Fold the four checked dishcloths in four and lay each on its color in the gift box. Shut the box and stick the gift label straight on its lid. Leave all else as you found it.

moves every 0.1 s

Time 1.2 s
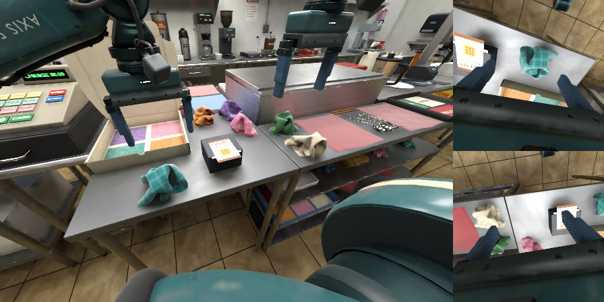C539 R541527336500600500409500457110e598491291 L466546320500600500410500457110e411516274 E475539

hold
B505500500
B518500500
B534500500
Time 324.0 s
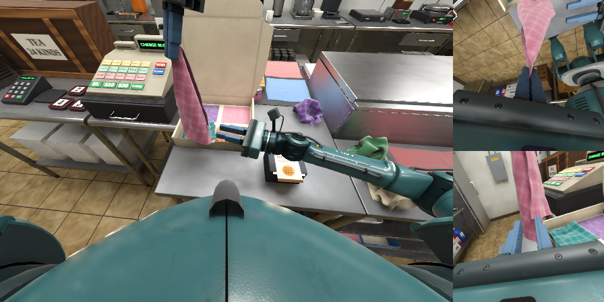C552 R494580332405501531531500595022e611574278 L471533337474593476570501428002e436484294 E500552

L498501501497513504500
L498501501498513504500
L498500500498512504500
L498499499498512504500e507497499
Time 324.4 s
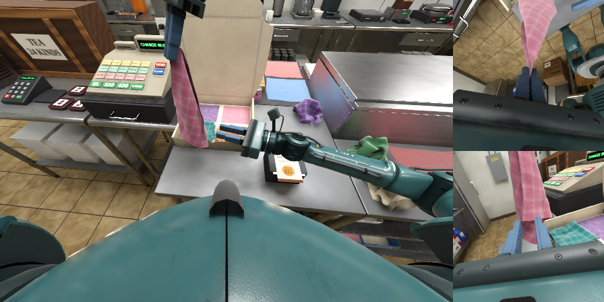C552 R494580332405501531531500595022e611574278 L470533338464591478555502417002e439485294 E500552

L498500500497513504500
L498500501497513504500
L498501501498513504500
L498501500498513504500
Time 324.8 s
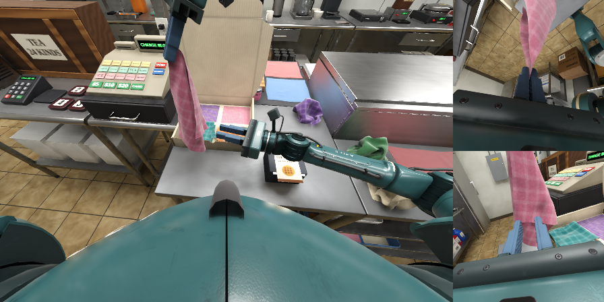C552 R494580332405501531531500595022e611574278 L469534338454587483537502407002e441484294 E500552

L498500500498513504500
L498500501498512504500
L498500501498510506500
L499500500499509508500
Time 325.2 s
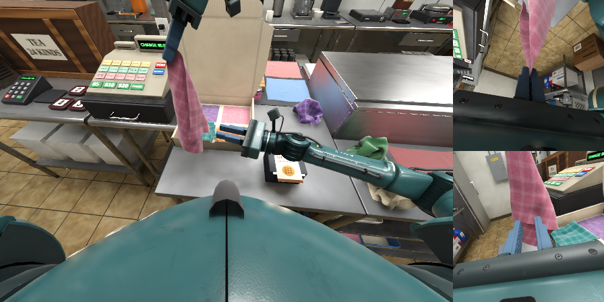C552 R494580332405501531531500595022e611574278 L468534338445583489521501402002e442484294 E500552

L499500501499509510500
L499499501500508510500
L499499502500508509500
L498498501499508509500
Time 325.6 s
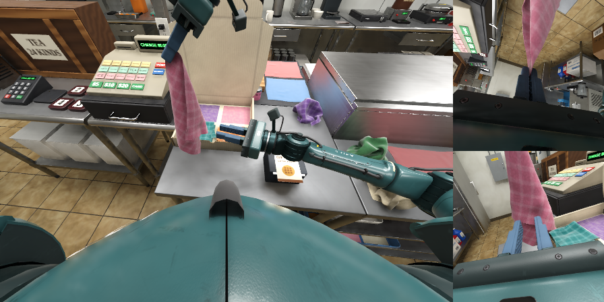C552 R494580332405501531531500595022e611574278 L468533339433574496509503400002e447484293 E500552

L499499501499508509500e511497496
L500499501500509509500
L500499501500509509500
L499499502499508509500e512496494
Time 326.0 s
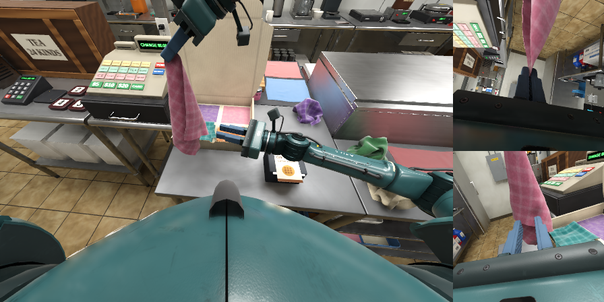C552 R494580332405501531531500595022e611574278 L468533339423564505495502400002e451483292 E500552

L499499502499508509500e515494491
L500499501500508509500
L500499501500505506500
hold
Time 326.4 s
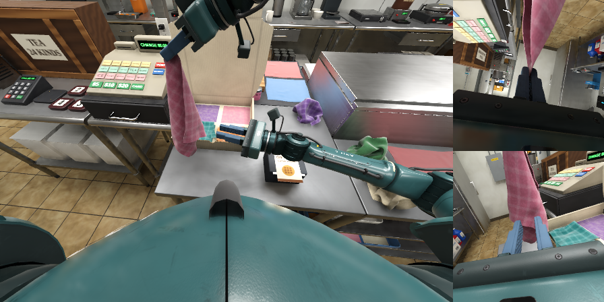C552 R494580332405501531531500595022e611574278 L467532340418556512487501401002e455481289 E500552

hold
hold
hold
hold
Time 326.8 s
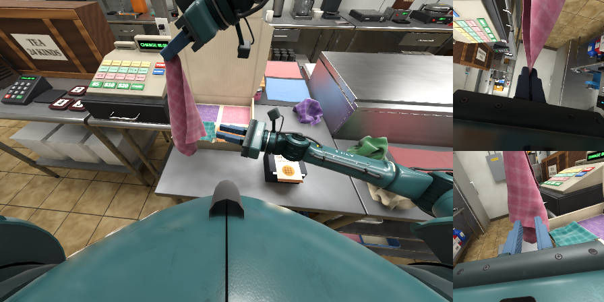C552 R494580332405501531531500595022e611574278 L467532340418556511487501401002e455481289 E500552

hold
hold
hold
hold
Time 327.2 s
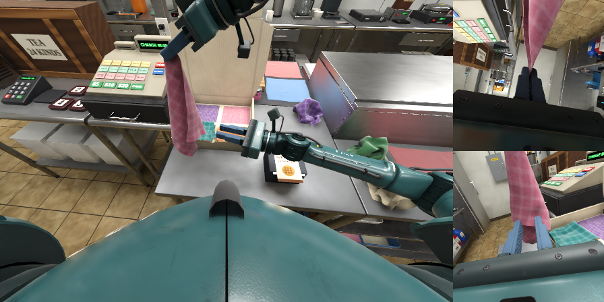C552 R494580332405501531531500595022e611574278 L468532340418556511487501401002e455481289 E500552

hold
hold
hold
hold
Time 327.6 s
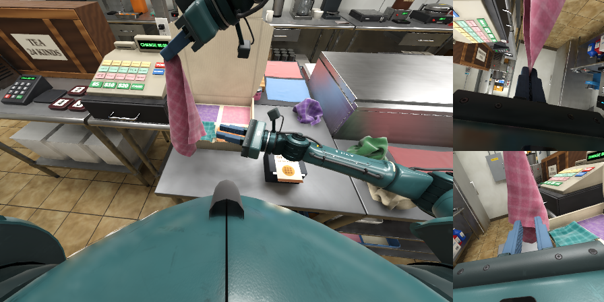C552 R494580332405501531531500595022e611574278 L468532340418556511487501401002e455481289 E500552

hold
hold
hold
hold
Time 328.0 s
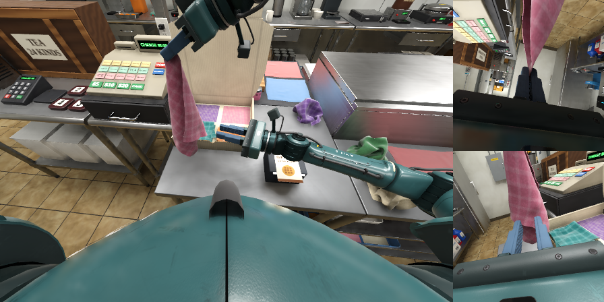C552 R494580332405501531531500595022e611574278 L467532340418556511487501401002e455481289 E500552

hold
hold
hold
hold
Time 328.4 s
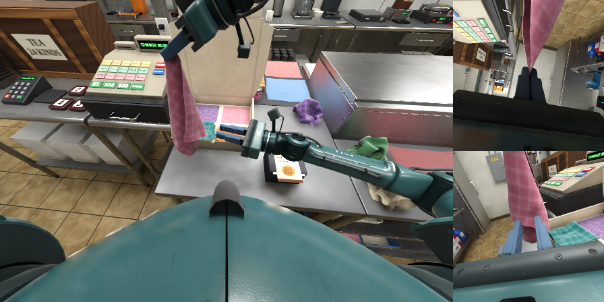C552 R494580332405501531531500595022e611574278 L467532340418556511487501401002e455481289 E500552

hold
hold
hold
hold
